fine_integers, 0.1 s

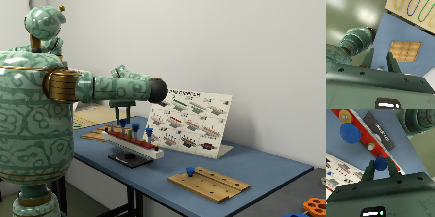R 394 -68 165, 0 -1 -100, -90 44 0, 34. L 283 345 289, -1 -1 -100, 98 18 -1, 37. Base. Camera -465 -1359 586, 63 74 -23, 76 -65 -1
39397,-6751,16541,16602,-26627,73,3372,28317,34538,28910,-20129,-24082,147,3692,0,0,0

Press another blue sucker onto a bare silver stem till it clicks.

39408,-6849,16513,16626,-26641,101,2376,28316,34514,28915,-20128,-24082,146,3692,1,-2,1
